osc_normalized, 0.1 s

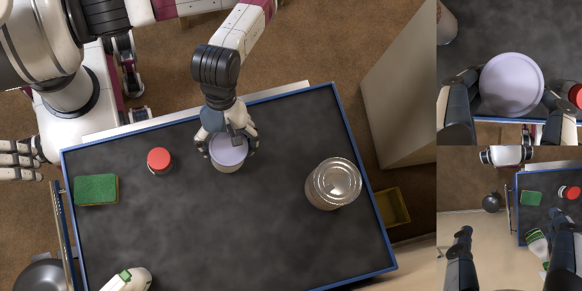R 459 3 1257, 0 0 -100, 0 100 0, 126, tips 0 -75 145, 23 74 147, 0 74 147, -23 74 147. L 468 421 1053, 43 0 -90, 0 -100 0, 72, tips 0 47 145, 23 -38 147, 0 -42 147, -23 -36 147. Camera 692 338 2023, -23 6 -97, 26 97 0

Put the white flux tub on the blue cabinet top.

[0.000, 0.000, 0.000, 0.000, 0.000, 0.000, -1.00, 0.000, 0.000, 0.000, 0.000, 0.000, 0.000, 0.000, 0.000, 0.000, 0.000, 0.000, 0.000, -0.032, -0.004, -0.023, 0.000, 0.000, 0.000, 0.09, 0.000, 0.000, 0.000, 0.000, 0.000, 0.000, 0.000, 0.000, 0.000, 0.000, 0.000, 0.000]
